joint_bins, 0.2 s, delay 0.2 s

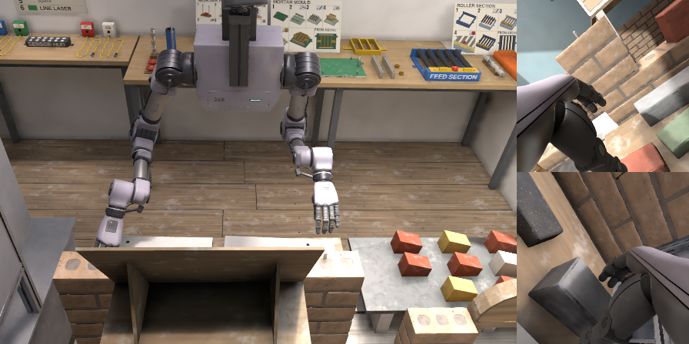R joints -19 23 107 -1 -46 2, 402 -435 70, 10 -37 -92, 99 14 6, 73, tips 15 2 125, 24 90 125, 5 90 125, -15 91 122, -37 90 108. L joints -27 -1 138 0 -53 -1, 372 269 192, 34 0 -94, -94 0 -34, 85, tips 15 3 125, 25 -97 126, 5 -97 126, -15 -97 122, -38 -94 107. Torso joints 458. Base. Camera 1467 -7 1297, -78 5 -63, 3 100 3

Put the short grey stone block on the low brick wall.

128 127 125 127 130 128 100 128 132 128 127 122 128 128 123 128 129 122 128 129 122 128 127 128 128 128 128 128 226 128 128 128 128 128 128 128 128 128 128 128 128 128 128 128 128 128 128 128
